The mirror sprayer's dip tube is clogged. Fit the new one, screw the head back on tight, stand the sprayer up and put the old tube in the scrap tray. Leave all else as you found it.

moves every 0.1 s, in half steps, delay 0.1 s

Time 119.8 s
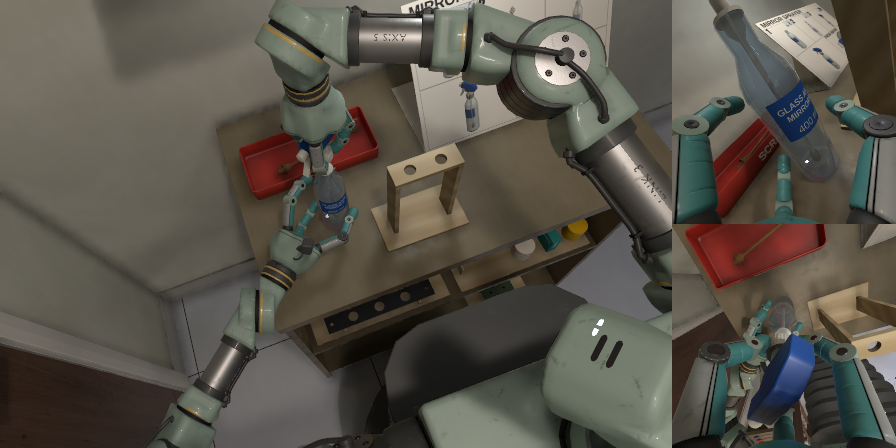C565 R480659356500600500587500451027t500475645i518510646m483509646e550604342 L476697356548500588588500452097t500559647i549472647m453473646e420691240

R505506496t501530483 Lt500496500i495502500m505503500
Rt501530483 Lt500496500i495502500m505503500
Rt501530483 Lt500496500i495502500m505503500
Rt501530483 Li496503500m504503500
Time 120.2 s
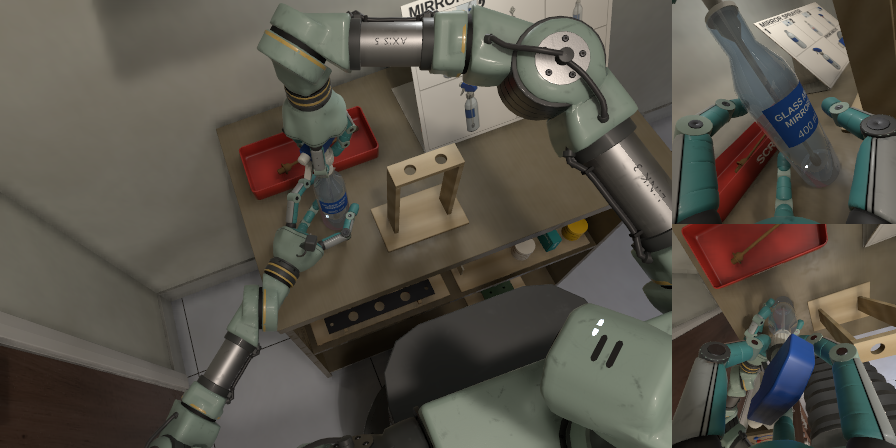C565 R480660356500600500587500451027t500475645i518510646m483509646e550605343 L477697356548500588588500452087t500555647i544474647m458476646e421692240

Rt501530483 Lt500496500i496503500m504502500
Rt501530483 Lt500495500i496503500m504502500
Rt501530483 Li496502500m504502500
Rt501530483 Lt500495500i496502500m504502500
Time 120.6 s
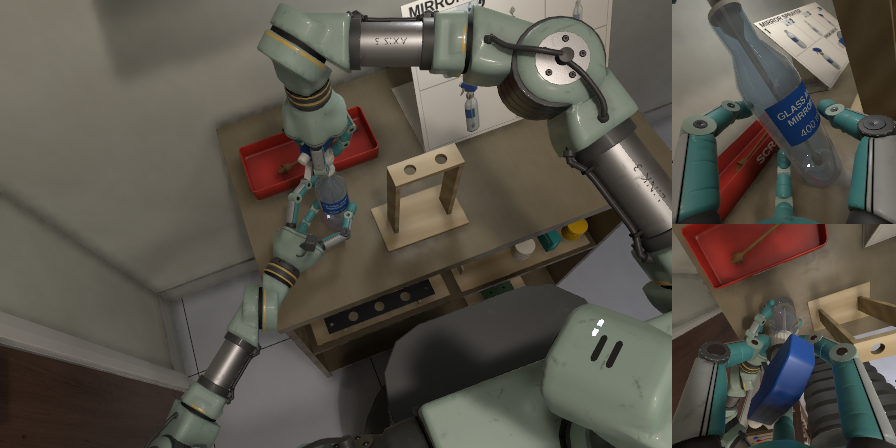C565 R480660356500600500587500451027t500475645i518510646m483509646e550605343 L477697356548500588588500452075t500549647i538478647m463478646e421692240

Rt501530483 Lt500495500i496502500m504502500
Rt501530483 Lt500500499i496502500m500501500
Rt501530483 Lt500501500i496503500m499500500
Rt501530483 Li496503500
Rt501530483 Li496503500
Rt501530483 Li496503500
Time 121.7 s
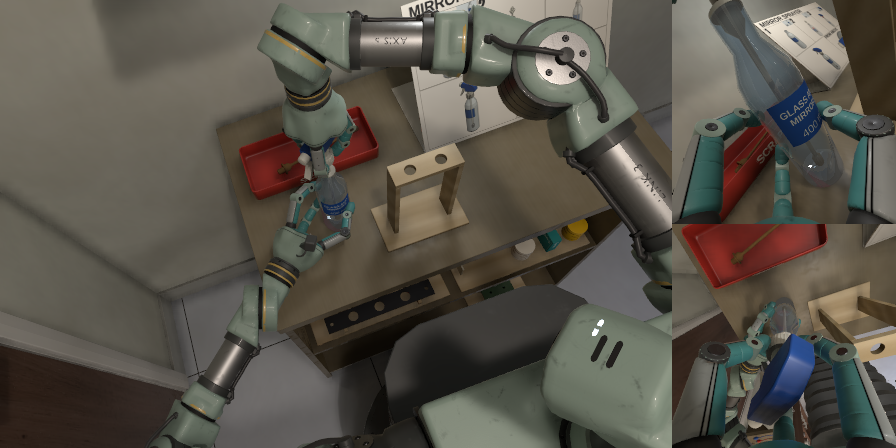C565 R480660356500600500587500451027t500475645i518510646m483509646e550605343 L477697356548500588588500452048t500547646i516482642m483482642e421692240

Rt501530483 Li490523492m509521493
Rt501530483 Lt500462488i498524495m502522496
Rt501530483 Li499525495m501523496
Rt501530483 Li499526493m501524494
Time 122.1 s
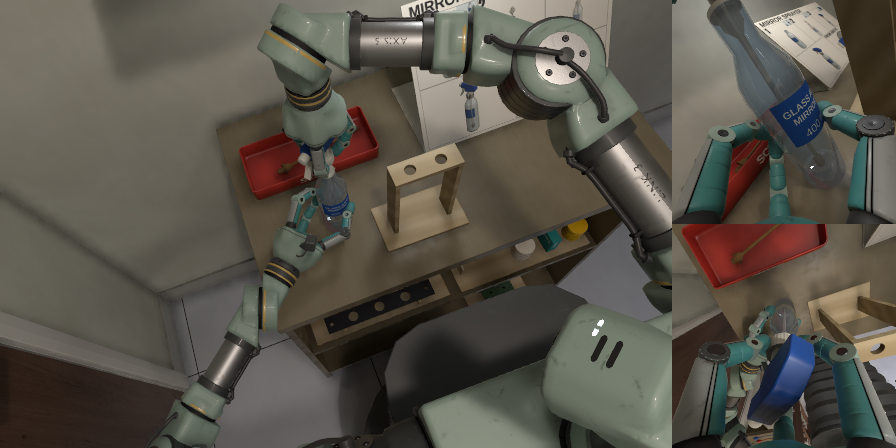C565 R480660356500600500587500451027t500475645i518510646m483509646e550605343 L477697356548500588588500452041t500548646i508483640m490484640e421692240

Rt501530483 Li500527493m500524494
Rt501530483 Li501527493m499525494
Rt501530483 Lt500461487i502527493m497525494
Rt501530483 Li504527494m496525495
Rt501530483 Li505527494m495525495
Rt501530483 Li506527495m494525495
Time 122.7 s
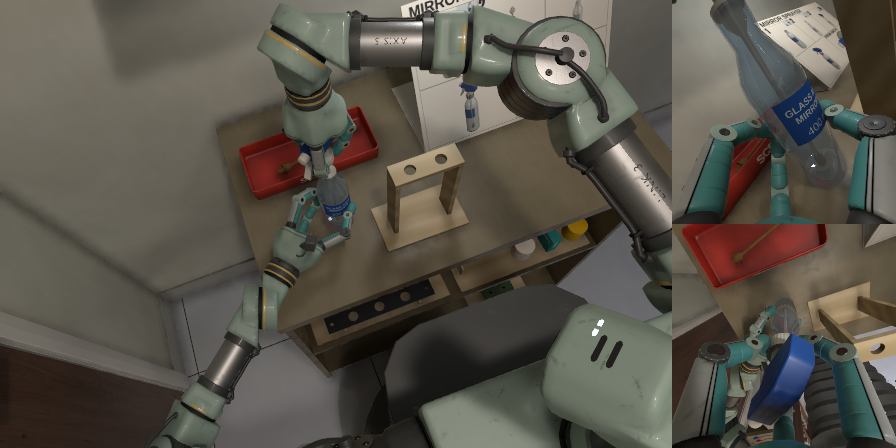C565 R480660356500600500587500451027t500475645i518510646m483509646e550605343 L477697356548500588588500452040t500550646i509486640m490486641e421692240

Rt501530483
Rt501530483
Rt501530483
Rt501530483
Rt501530483 Li507526495m493525496
Rt501530484i468474473
Rt501530484
R506498498t501530484
R508498494t501530483m525482482
R512498493t501530483
R513498490t501530483
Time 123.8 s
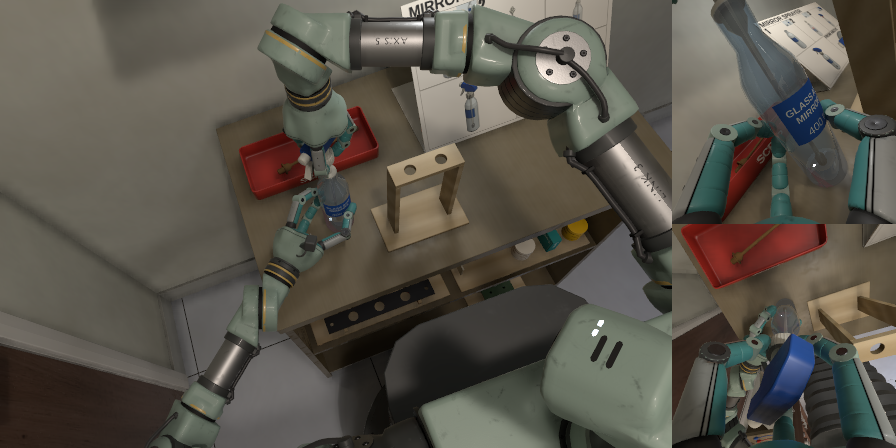C565 R481660355500600500587500451027t500475645i518510646m483509646e551605343 L477697356548500588588500452040t500550646i508486641m489486641e421692240

R511498491t501530483
Rt501530483i469474473
Rt501530483
Rt501530483
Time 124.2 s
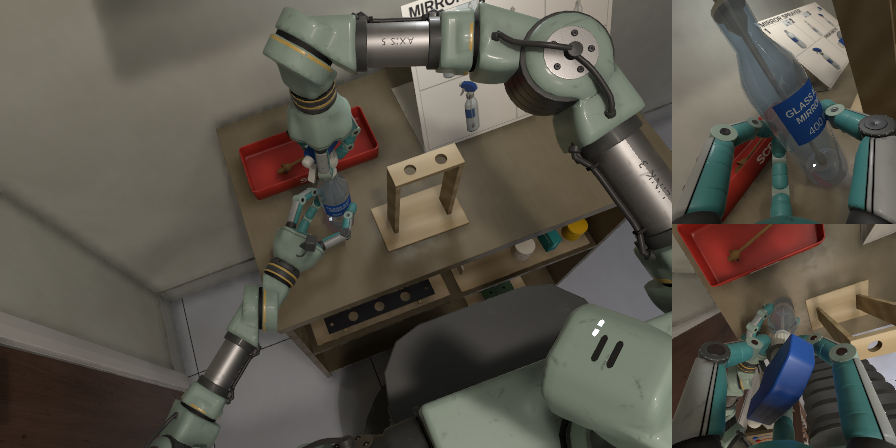C565 R482660354500600500587500451027t500475645i518510646m483509646e552604344 L477697356548500588588500452040t500550646i508486641m489487641e421692240

Rt501530483
Rt501530483 Li508526496
R503498497t501530483
R502502495t501530483
R501508493t501530483
R504514494t501530483
R504516494t501530483 Lm492524496
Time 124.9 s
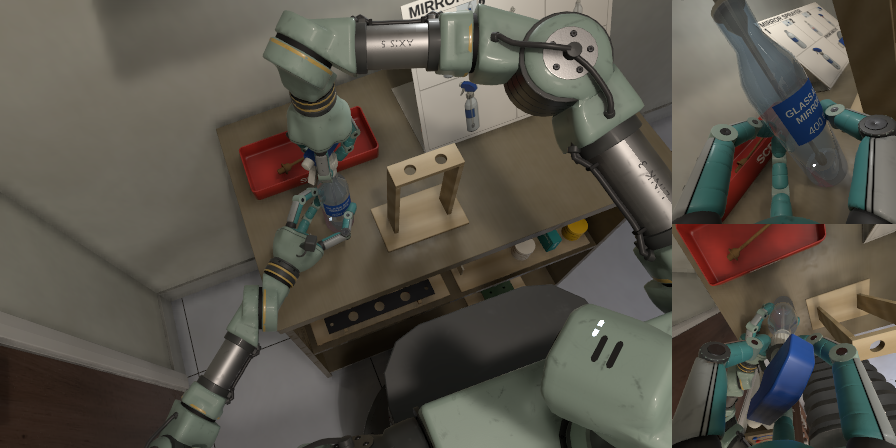C565 R481661354500600500587500451027t500475645i518510646m483509646e552605344 L477697356548500588588500452040t500550646i509486641m489486641e421692240

R505516496t501530483
R504516498t501530483
R504514500t501530483
R504512500t501530483
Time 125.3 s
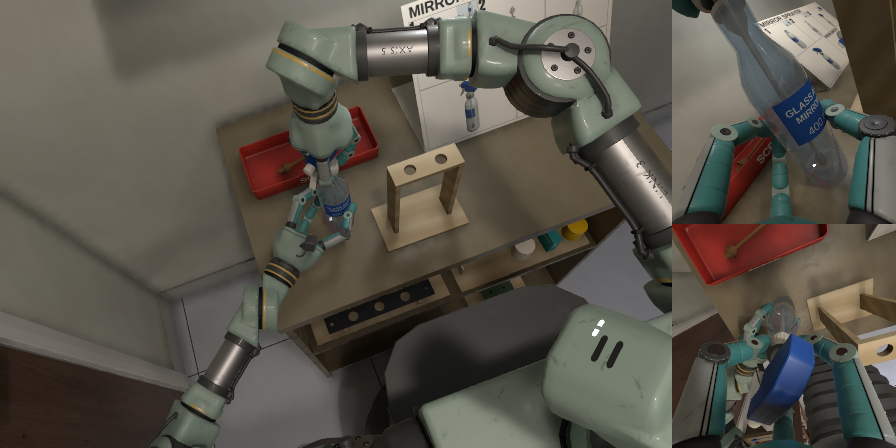C565 R482665354500600500587500451027t500475645i518510646m483509646e552607345 L477697356548500588588500452040t500550646i509486641m489486641e421692240

R506510498t501530483
R505508496t501530483
R505508496t501530483
Rt501530483
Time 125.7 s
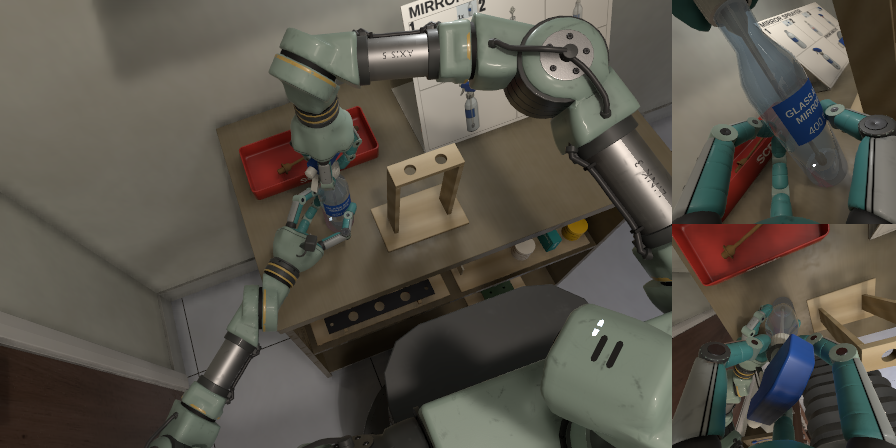C565 R482666354500600500587500451027t500475645i518510646m483509646e553608346 L477697356548500588588500452040t500550646i509486641m489486641e421692240

R504502498t501530483
Rt501530483
Rt501530483
Rt501530483
Rt501530483
Rt501530483
R502500499t501530483
R502502499t501530483
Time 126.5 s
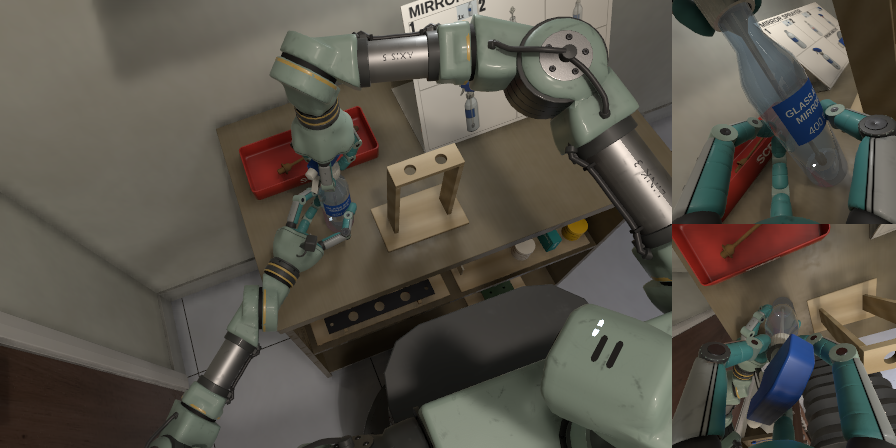C565 R482667354500600500587500451027t500475645i518510646m483509646e553609346 L477697356548500588588500452040t500550646i509486641m489486641e421692240

R501504497t501530483
Rt501530483
R503504497t501530483
Rt501530483
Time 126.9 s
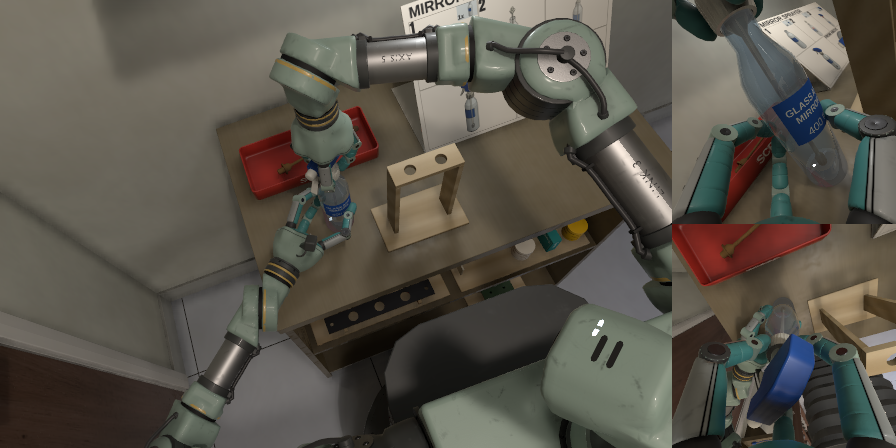C565 R482668354500600500587500451027t500475645i518510646m483509646e552609346 L477697356548500588588500452040t500550646i509486641m489486641e421692240

Rt501530483
Rt501530483
Rt501530483
Rt501530483
Rt501530483m526483482
R504500498500508500500t501530483
R504500498500524500500t501530483
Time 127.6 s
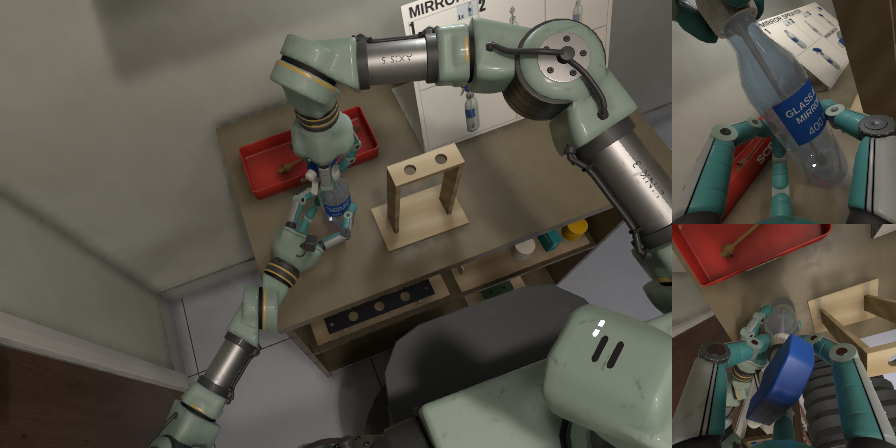C565 R482668354500600500587500451027t500475645i518510646m483509646e552609346 L477697356548500588588500452040t500550646i509486641m489486641e421692240

R504500498500546500500t501530483i469474474
R501502497500570500500t501530483i470475475m525482482
R501502497500586500500t501530483
R501500497500594500500t501531483i469475474
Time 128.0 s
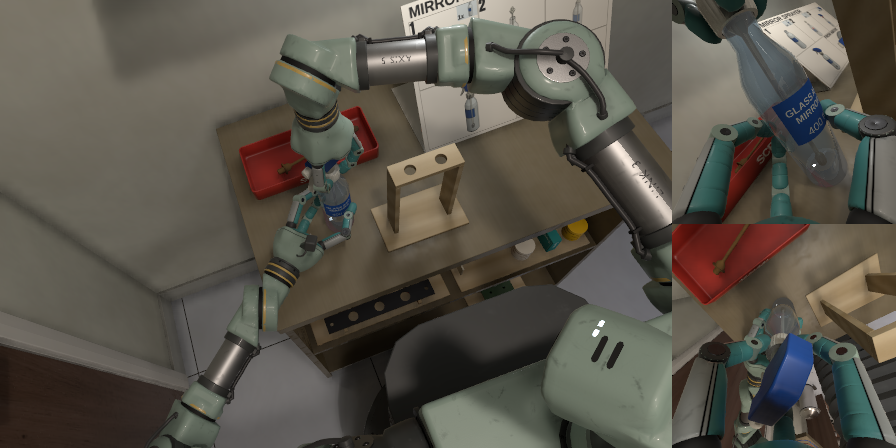C565 R481668354500600500564500423028t500475645i519508646m484510646e552610346 L477697356548500588588500452040t500550646i509486641m489486641e421692240

R501500497500596500500t501531483i468476474e494520502
R501500497500596500500t502530483i467478474m523479482
R501502497500596500500t502530483
R504502498500596500500t502530483i467479475m523478482
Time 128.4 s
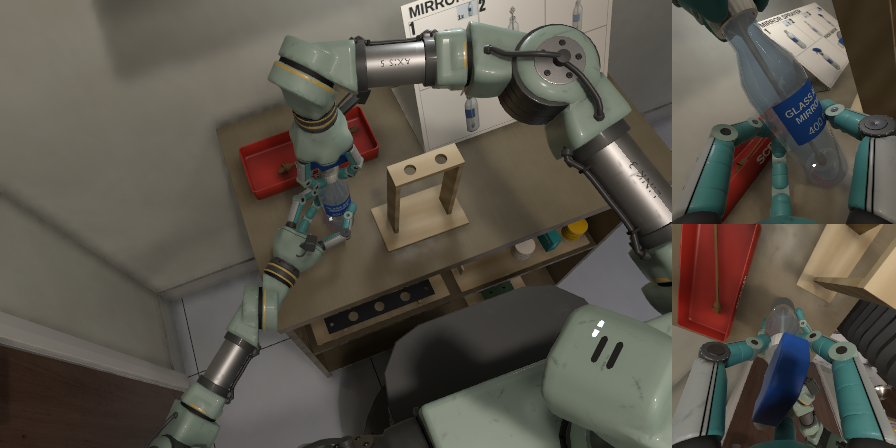C565 R481669353500600500513500401028t500475645i520507646m485511646e552612347 L477697356548500588588500452040t500550646i509486641m489486641e421692240

R502502499500596500500t502531483i467479474
R503502501500596500500t502531483i466479473m523478481 L502498499
R503502501498596501500t502530483m523477481
R503502501498596501500t502530483
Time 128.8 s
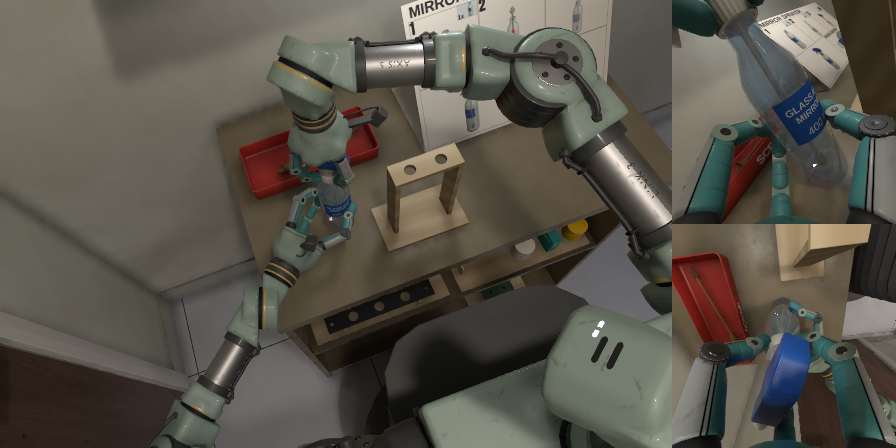C565 R481669354500600500458500409028t500475645i519508646m484511646e551614347 L477697356548500588588500452040t500551646i509486641m489487641e421692240

R504502500498596501500t502531483i466479473
R503502501499596498500t502531483
R504502500499596498500t502531483m523477481
R504502500499596498500t502530483
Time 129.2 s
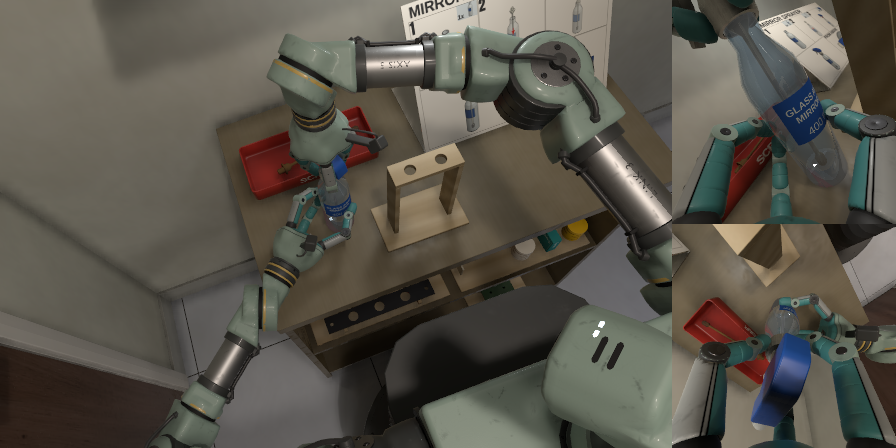C565 R480669354500600500419500441027t500475645i519508646m484511646e551615347 L477697356548500588588500452040t500551646i509487641m489487641e421692240

R504502500500596500500t502530483m523476481
R504502500500596500500t502530483i466479473
R504502500500588500500t502531483
R506502500500572500500t502531483
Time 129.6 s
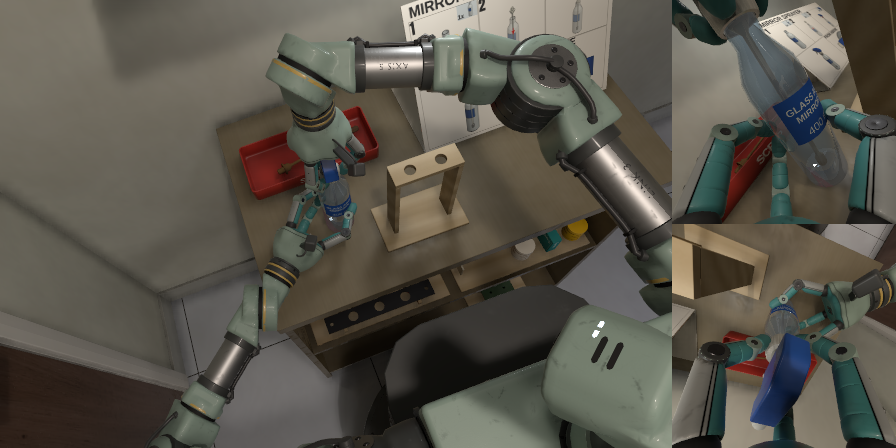C565 R480669354500600500400500500027t500475645i519508645m484510646e551617347 L477697356548500588588500452040t500551646i509487641m489487641e421692240

R506502500500550500500t502531483i466480474
Rt502531483
Rt502530483
Rt502530483m523475480
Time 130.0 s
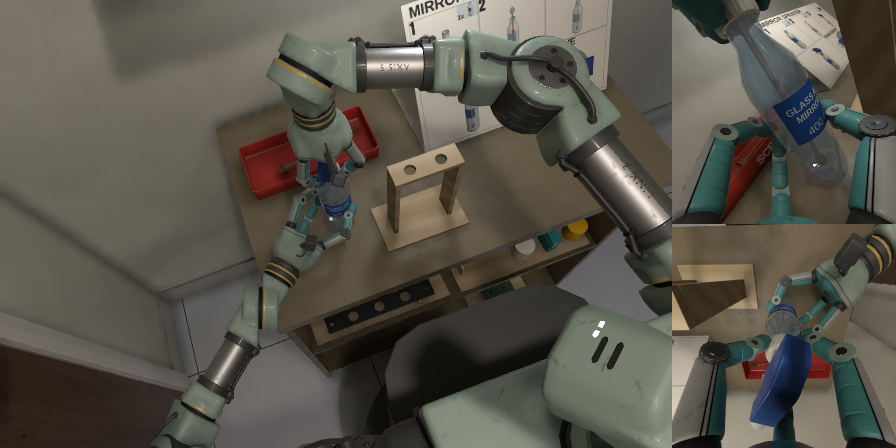C565 R481669355500600500402500521027t500475645i518509645m483510646e551617348 L477697356548500588588500452040t500551646i509487641m489487641e421692240

Rt502530483
Rt502531483
Rt501517493i482487490m514488492
R504500498t500500499i502498500m502502500
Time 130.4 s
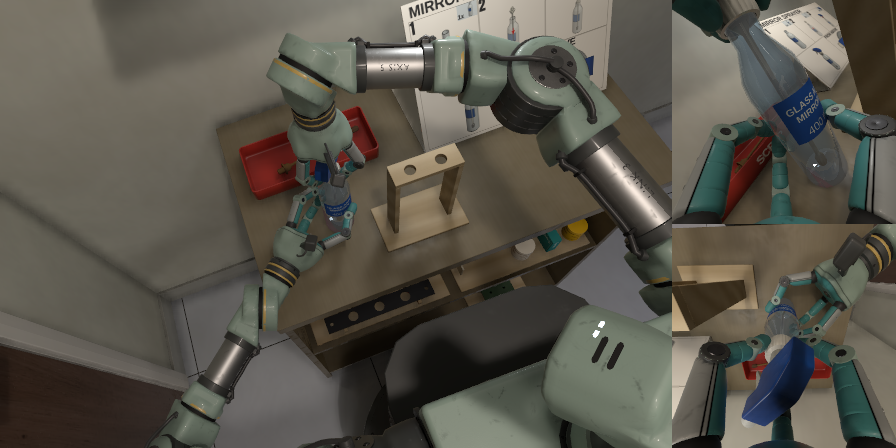C565 R481669354500600500402500521028t500475645i515512645m479507646e551617348 L477697356548500588588500452040t500551646i509487641m489487641e421692240

R504498498t500498500i504498500m502503500 Lt500459488i485517486m515515487
Rt500497500i505499500m501503500
Rt500497500i504499500m499503500
Rt500492500i511503500m490507499 Li488517488m512516489
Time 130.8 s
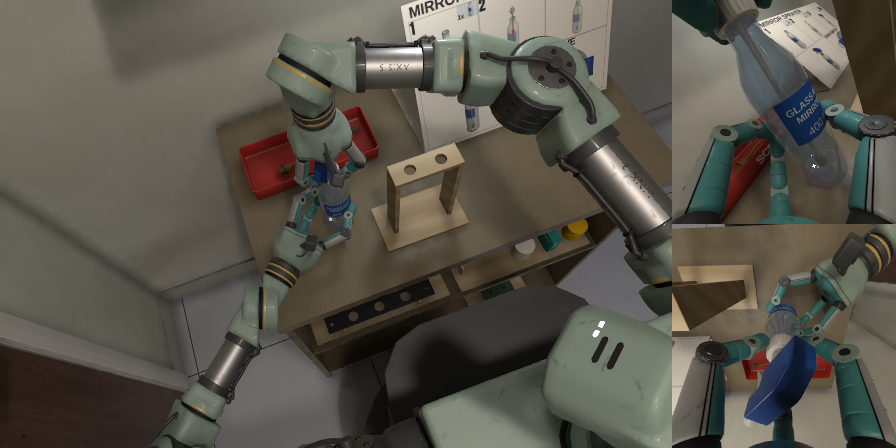C565 R481669355500600500402500521034t500471645i520513646m480511647e551617348 L477697356548500588588500452039t500550646i507485640m492485639e421692240

Rt500484501i520509500m481512499
R504498498500502500500t500477501i525513500m476515500
Rt500473501i524514500m476514500
Rt500473500i522514500m477513500
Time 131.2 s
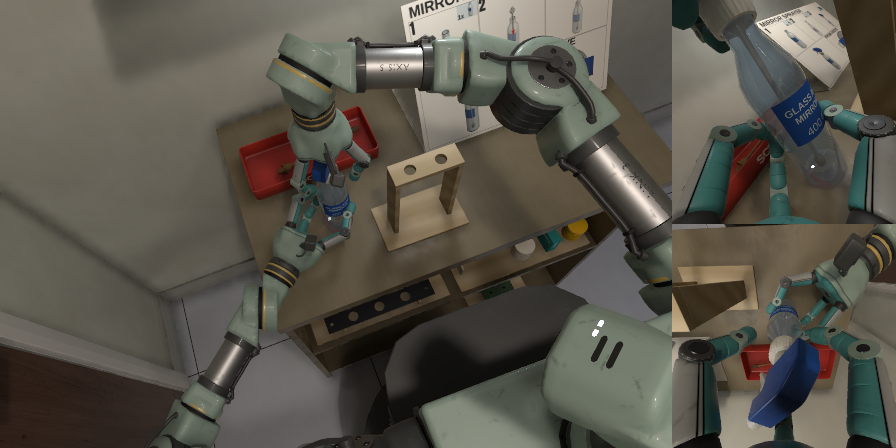C565 R481669355500600500402500522077t500452647i540522646m461523647e551617348 L477697356548500588588500452039t500549646i507485639m492485639e421692240

Rt500484500
Rt500494500
Rm497502500
hold
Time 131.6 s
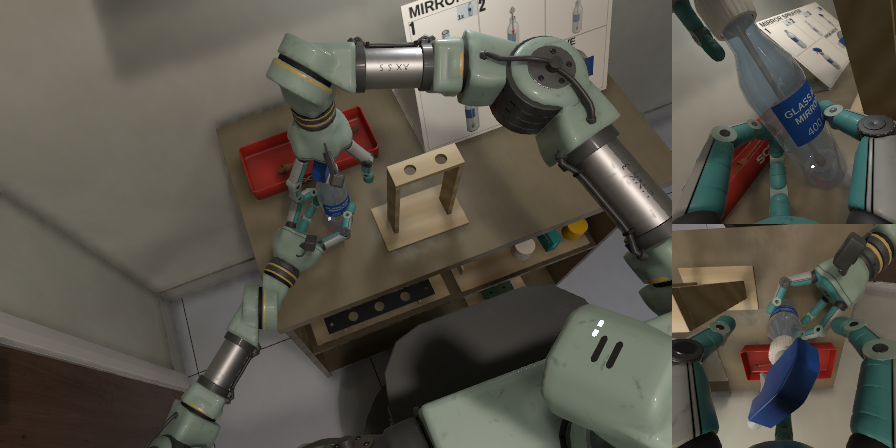C565 R481669355500600500402500522118t500433647i558534646m442534647e551617348 L477697356548500588588500452039t500549646i507485639m492485639e421692240

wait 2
R505490496500484500500
R507486497500464500500
R507486497500430500500
R506492498500400500500
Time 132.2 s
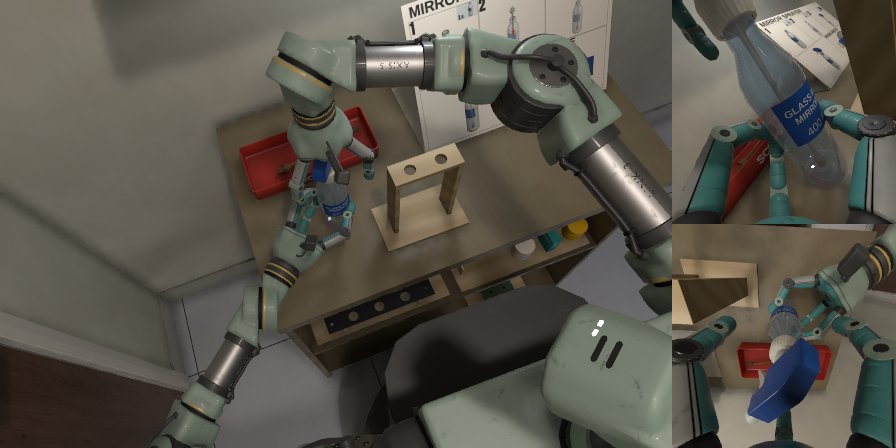C565 R481667354500600500400500504118t500433647i558534646m442534647e551616348 L477697356548500588588500452039t500549646i507485639m492485639e421692240

R504496498500380500500
R502498499500372500500
R502498499500372500500e496496495
R502498499500372500500
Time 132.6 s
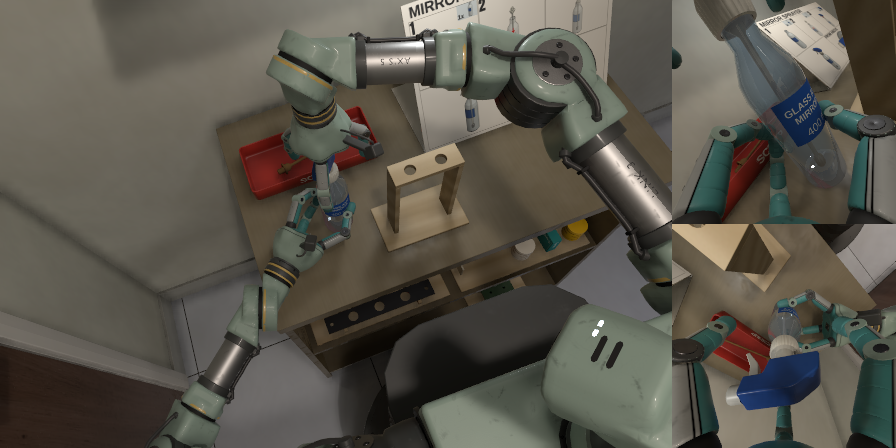C565 R481667354500600500424500435118t500433647i558534646m442534647e551613347 L477697356548500588588500452039t500549646i507484639m492485639e421692240

R503496497500372500500
R503496497500370500500
R503496497500370500500
R504496498498370501500
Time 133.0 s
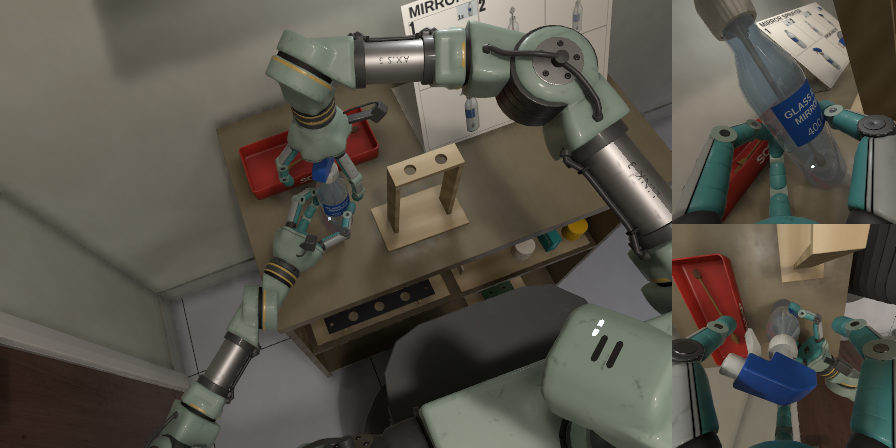C565 R481667354500600500491500400118t500433647i558534646m442534647e551611346 L477697356548500588588500452039t500549646i507484639m492484639e421692240

R504496498498372501500
R502498499501372502500
R502498499501372502500
R504498498501370502500
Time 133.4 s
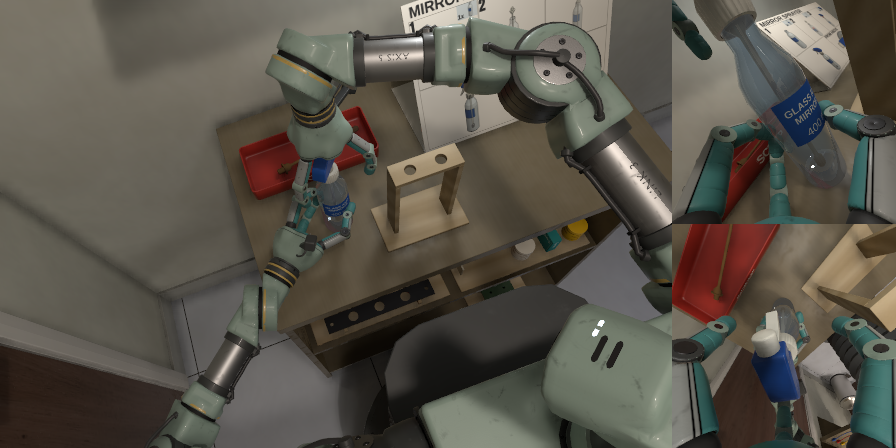C565 R481667354500600500563500422118t500433647i558534646m442534647e551609345 L477697356548500588588500452039t500549646i507484639m492484639e421692240

R504498498500370500500
R504498498500370500500
R504498498500372500500
R504498498500372500500
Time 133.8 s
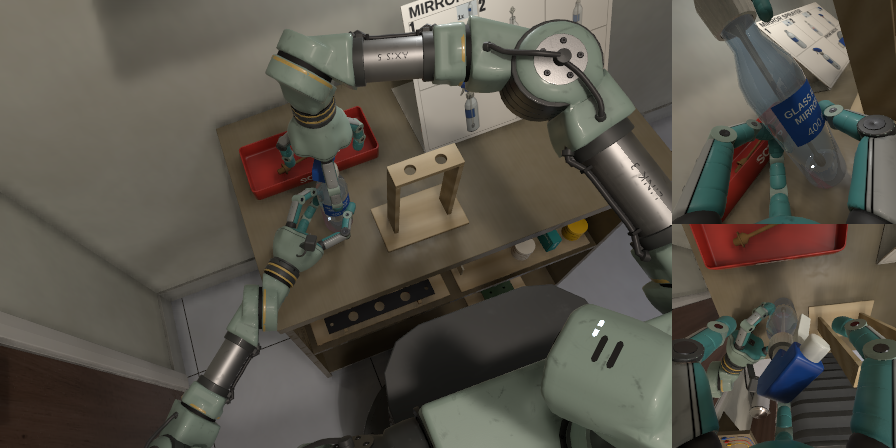C565 R481667354500600500599500489118t500433647i558534646m442534647e551608345 L477697356548500588588500452039t500549646i507484639m492484639e421692240

R503496497501372502500
R503496497501370502500
R504498498501370502500
R504498498500370500500
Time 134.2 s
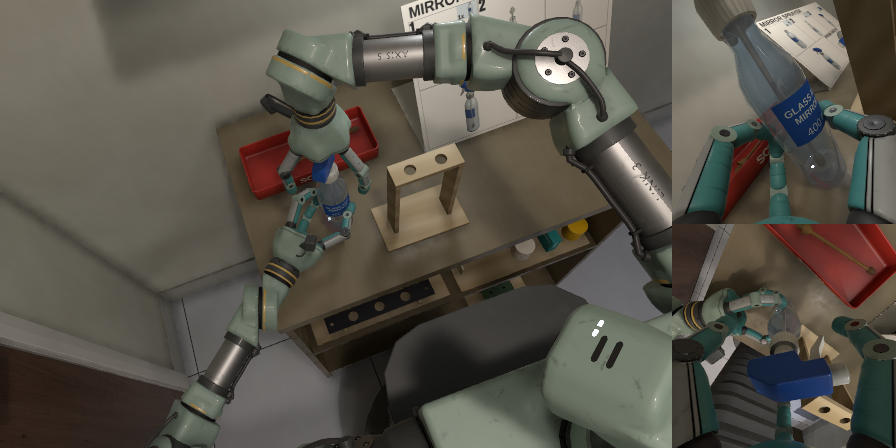C565 R481667354500600500584500554118t500433647i558534646m442534647e551607344 L477697356548500588588500452039t500549646i507484639m492484639e421692240

R504498498500372500500e493506499
R504498498500372500500
R504498498500372500500
R506498498500376500500
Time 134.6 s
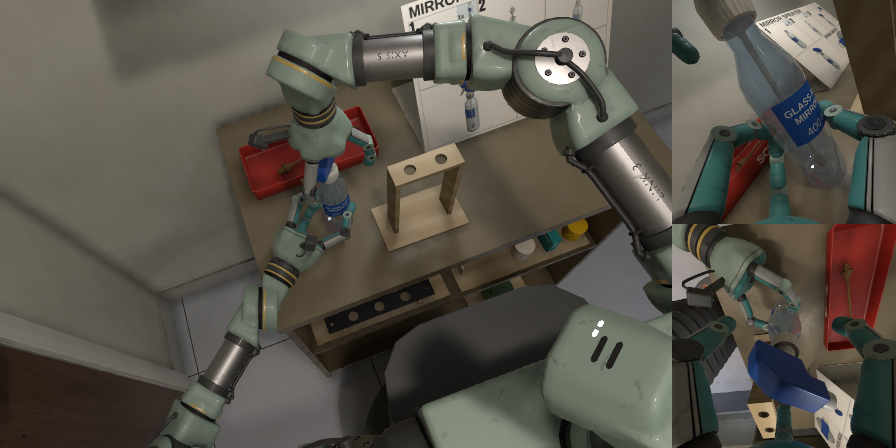C565 R481667354500600500523500597118t500433647i558534646m442534647e551607344 L477697356548500588588500452039t500549646i507484639m492484639e421692240

R504502498500398500500
R504508498500428500500
R503508501500460500500
hold
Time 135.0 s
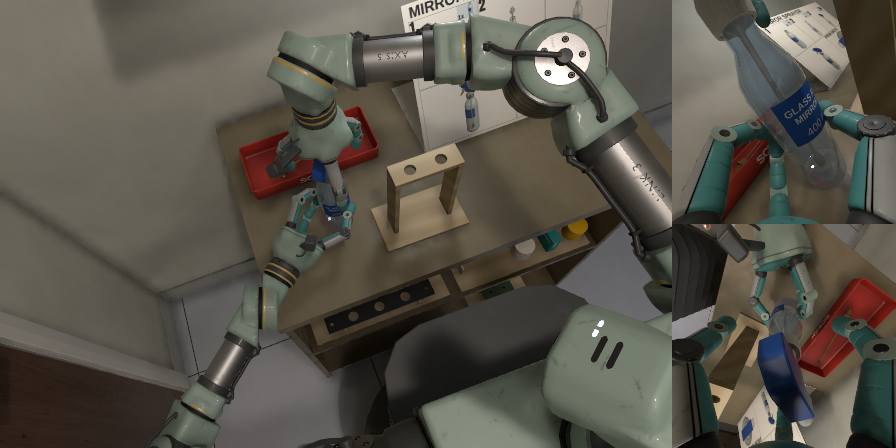C565 R481668354500600500464500593118t500433647i558534646m442534647e551607344 L477697356548500588588500452040t500549646i507484639m492484639e421692240

hold
hold
hold
R502498499500516500500t500507500i495497500m504497500
R500498500500530500500
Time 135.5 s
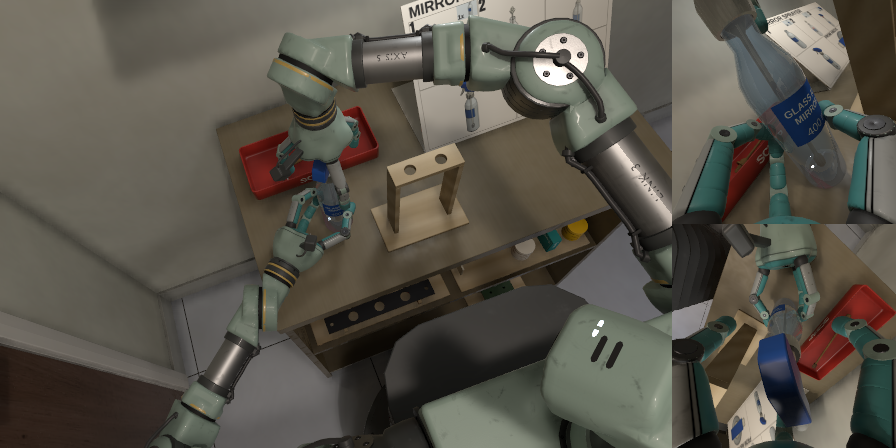C565 R481669355500600500462500593118t500433647i558534646m442534647e551607344 L477697356548500588588500452040t500549646i507484639m492484639e421692240

R500498500500528500500m504497500
Rt500501499i495497500m505498500
Ri495497500m505498500
Rt500501500i495497500m505498500
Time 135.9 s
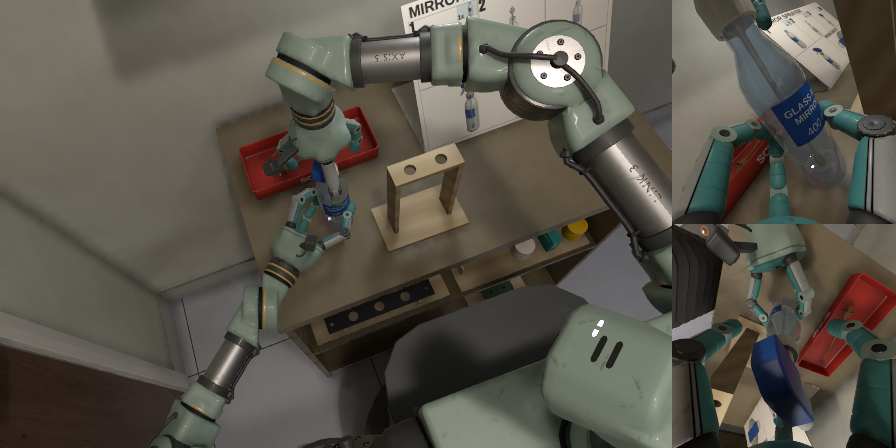C565 R481669355500600500475500597106t500440647i552531646m446531647e550607344 L477697356548500588588500452039t500549646i507484639m492484639e421692240

Rt500503500i495497500m505497500
Rt500504500i495497500m505497500
Rt500504500i495497500m504497500
Rt500503500i495497500m504497500
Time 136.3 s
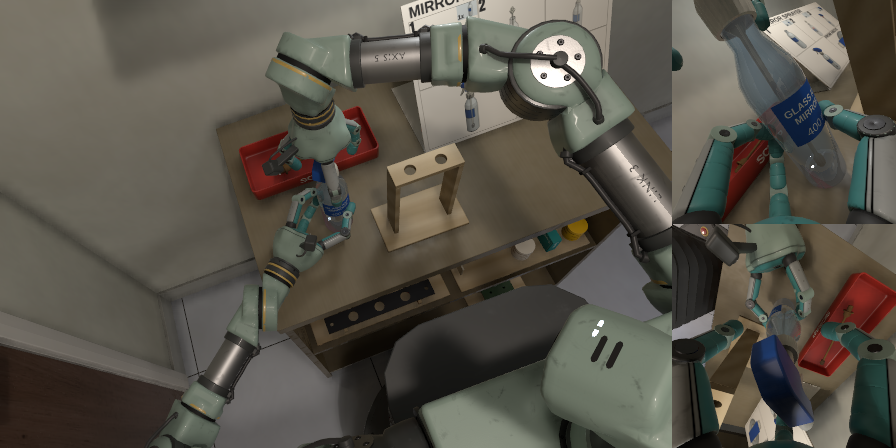C565 R481669355500600500475500597094t500443646i546527646m453527646e550607344 L477697356548500588588500452040t500549646i507484639m492484639e421692240

Rt500503500i496497500m504497500
Rt500504500i496497500m505498500
Rt500504500i496497500m505498500
Rt500504500i496498500m504498500
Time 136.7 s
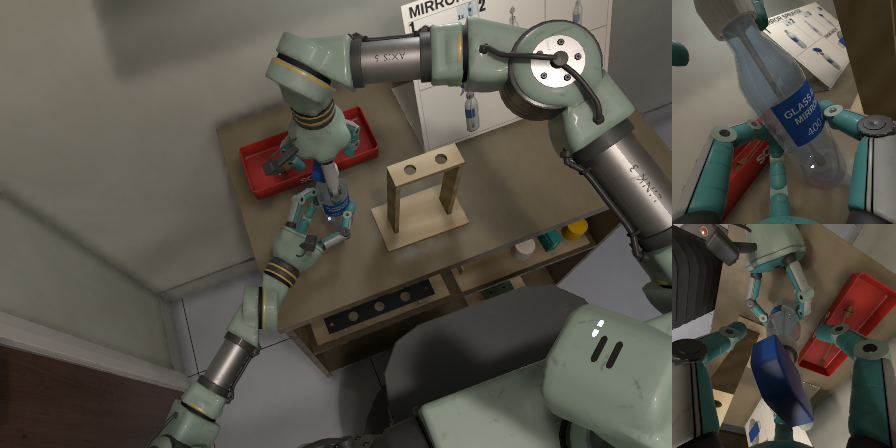C565 R481669355500600500475500597085t500446646i541524646m457525646e550607344 L477697356548500588588500452040t500549646i507484639m492484639e421692240

Rt500505500i496498500m504497500
Rt500505500i496498500m504497500
Rt500505500i496498500m504497500
Rt500505500i496498500m504498500
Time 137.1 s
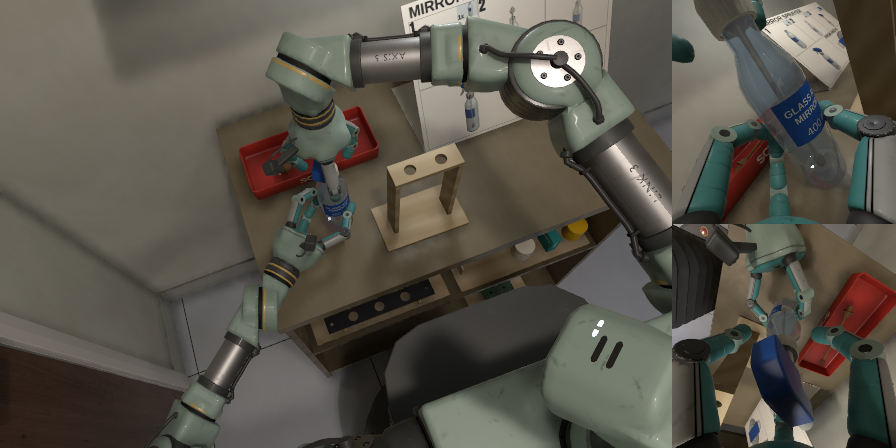C565 R481669355500600500475500597073t500452646i536521646m462522646e550607344 L477697356548500588588500452040t500549646i507484639m492484639e421692240

Rt500505500i496498500m504498500
Rt500505500i496498500m504498500
Rt500505500i496498500m504498500
Rt500505500i496497500m504498500
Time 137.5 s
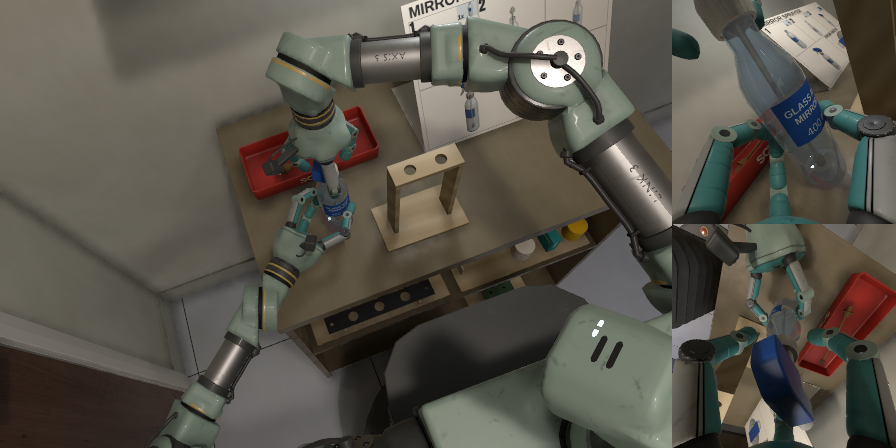C565 R481669355500600500475500597064t500458646i533519646m466520647e550607344 L477697356548500588588500452040t500549646i507484639m492484639e421692240

Rt500505500i496497500m504498500
Rt500505500i496498500m504498500
Rt500505500i496498500m504498500
Rt500505500i496498500m504497500
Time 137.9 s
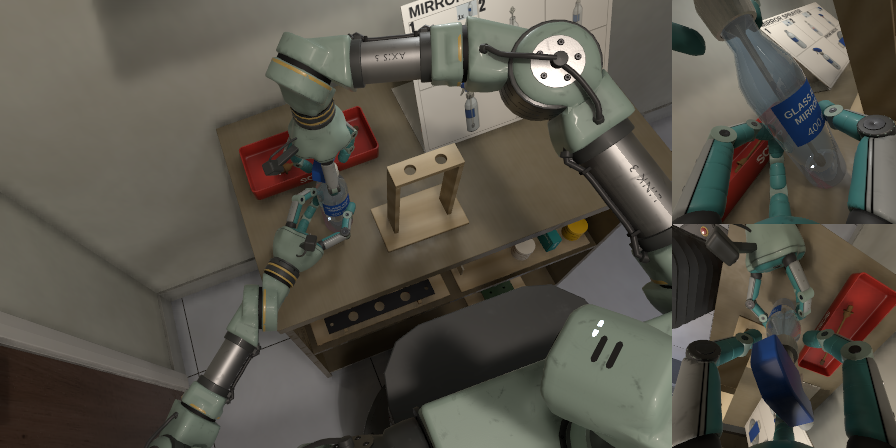C565 R481669355500600500475500597051t500465646i527516646m471517647e550607344 L477697356548500588588500452040t500549646i507484639m492484639e421692240

Rt500505500i496498500m504497500
Rt500505500i496498500m504497500
Rt500505500i496498500m504498500
Rt500505500i496498500m504498500
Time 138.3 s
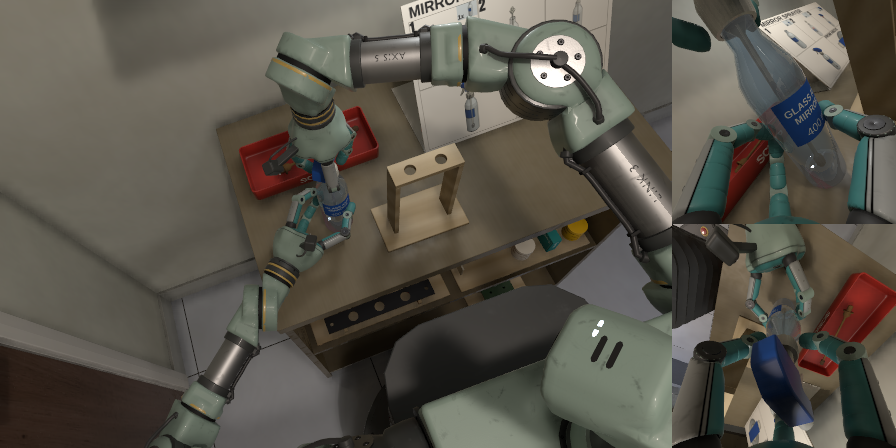C565 R481669355500600500475500597042t500470646i524514646m475514647e550607344 L477697356548500588588500452040t500549646i507484639m492484639e421692240

Rt500504500i496498500m504498500
Rt500504500i496497500m504498500
Rt500499500i501500500m504498500
Rt500499500i501500500m504498500
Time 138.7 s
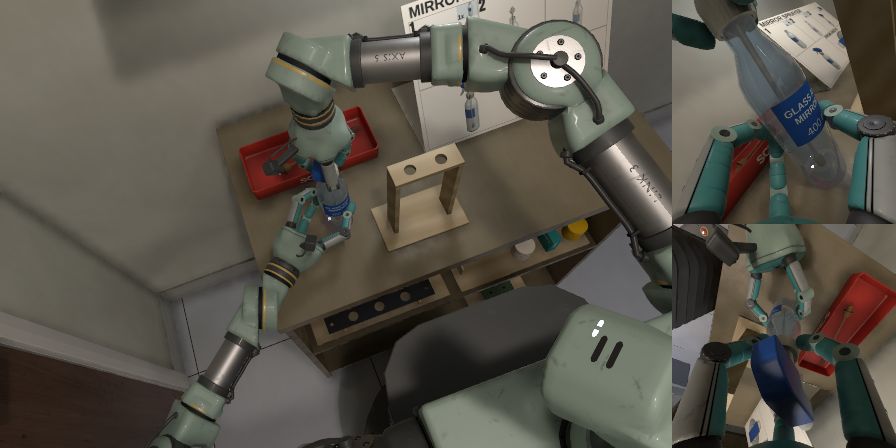C565 R481669355500600500475500597033t500474647i521512647m480511647e550607344 L477697356548500588588500452040t500549646i507484639m492484639e421692240

Rt500507497i491495496m508496496
Rt500519492i477487488m520488488 Li489520489
Rt500524489i472484482m526485482
Rt500522490i473484483m525485484
Rt500523489i473483482m526485483
R504496498501504502500t500527486i468480477m530482478
R504496498501520502500t500529483i466478473m533480474
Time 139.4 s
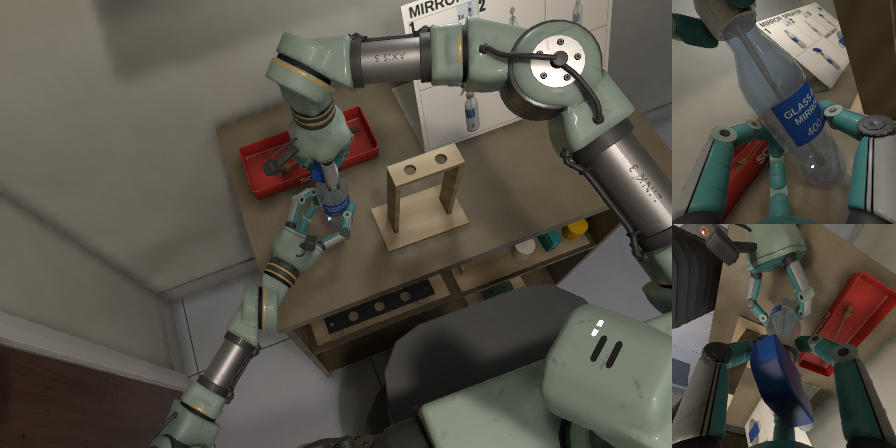C565 R481669355500600500475500597028t500476646i518512646m483510645e551607344 L477697356548500588588500452039t500549646i507484639m492484639e421692240

R504496498500540500500
R504496498500566500500t500529484m532480475
R504496498500588500500m531480475
R506496498500602500500t500527486i468479476m529481478
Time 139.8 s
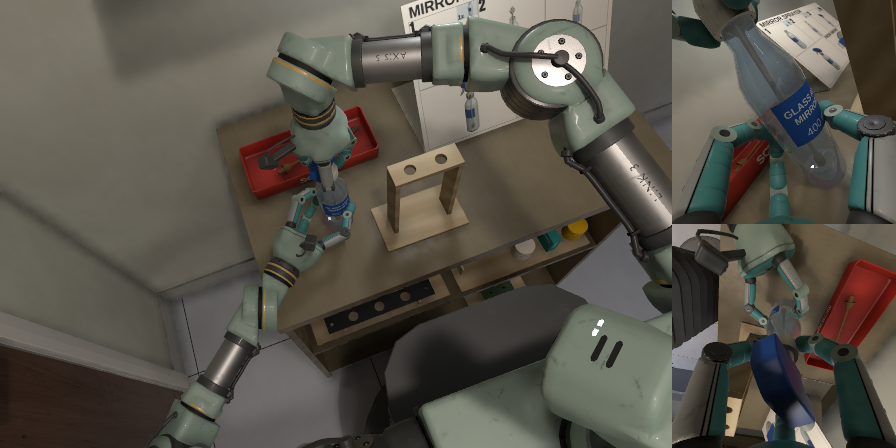C565 R481669355500600500495500600027t500477646i518512646m484511645e551607344 L477697356548500588588500452040t500549646i507484639m492484640e421692240

R506496498500608500500t500521490i474483483m522485485
R506496498500608500500
R506496498500608500500e497512503
R505496496500608500500
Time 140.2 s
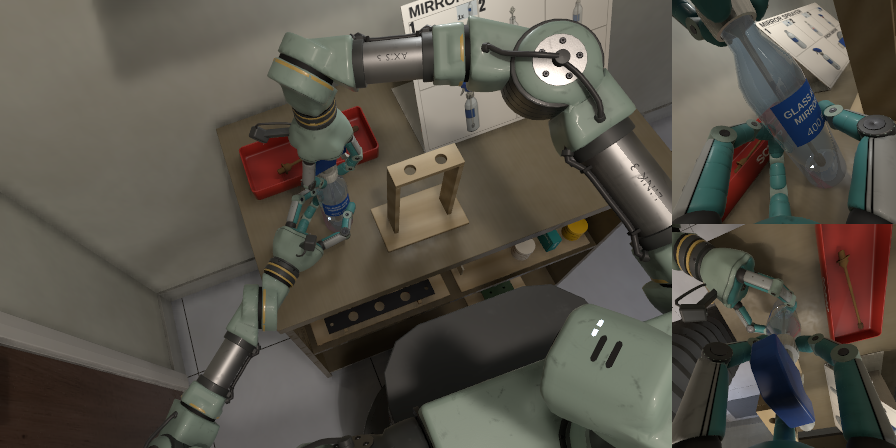C565 R481669355500600500554500584028t500476646i519512646m483511645e551608345 L477697356548500588588500452040t500549646i507484639m492484640e421692240

R505498496500610500500
R505498496500610500500
R505498496500610500500
R503498497500608500500
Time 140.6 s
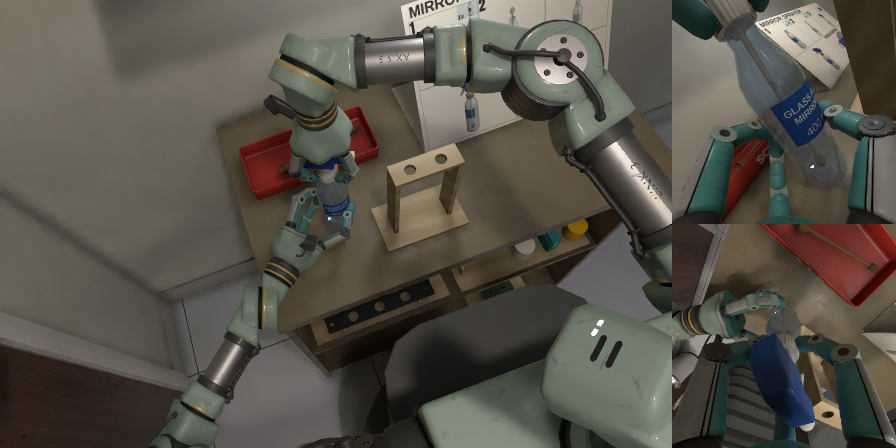C565 R481669354500600500596501527028t500476646i519512646m483511645e552609346 L477697356548500588588500452040t500549646i507484640m492484639e421692240

R503498497499608498500
R501498497499608498500
R501498497499608498500
R501498497500608500500
